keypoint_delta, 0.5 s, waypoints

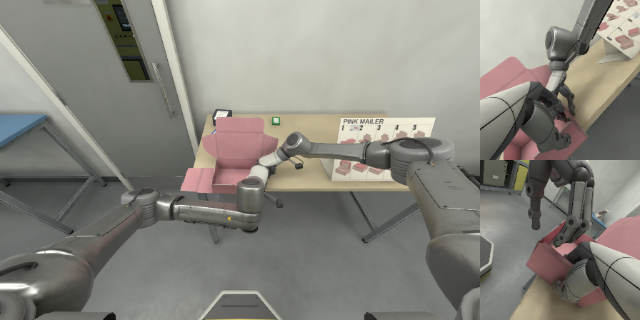R 113 609 482, -5 100 0, -100 -5 -3, 3, tips 18 44 132, 25 64 134, 7 63 134, -11 62 130. L 89 541 400, 9 95 30, -26 31 -92, 43, tips 14 -21 134, 25 -80 135, 6 -80 135, -11 -81 131. Base. Head 0 45. Camera 636, 0 71 71, 100 0 0

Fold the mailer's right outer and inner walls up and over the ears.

R499502500497500499506500500t491522490i498490497m500494498r500499499 L493519499502499505504502495t500500500i500500500m500499500r500500500 B500500500
